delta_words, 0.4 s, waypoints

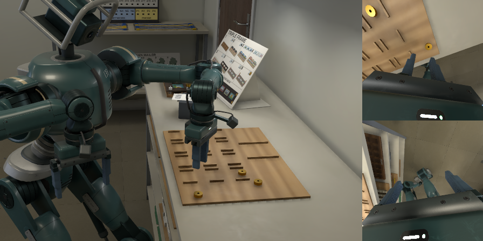R -223 573 933, 0 100 0, -84 0 -55, 110. L 69 599 1122, 0 100 1, -48 0 -88, 36. Base. Camera 1513, 1 39 92, 100 -3 0

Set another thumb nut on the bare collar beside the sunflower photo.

R right 0 L left 2 down 64 near 24 tipaway 0 B500500500
